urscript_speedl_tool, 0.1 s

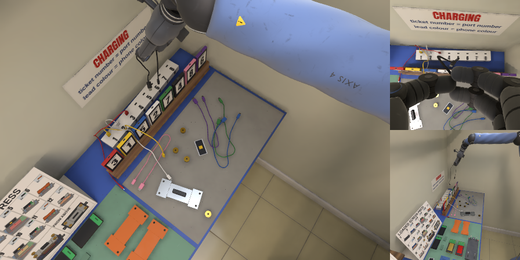R -101 546 443, -35 90 26, 59 0 81, 0, tips 0 -10 159, 15 4 160, -15 3 161. Base. Camera 1880, 1 94 35, 100 -1 0

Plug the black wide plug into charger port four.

speedl(in_tool([-0.195, -0.073, -0.014, -0.04, -0.23, -0.01]), a=5)
rq_move(255)
set_thumb([0.000, 0.000, 0.000])
set_index([0.000, 0.000, 0.000])
set_middle([0.000, 0.000, 0.000])
set_base([0.000, 0.000, 0.00])
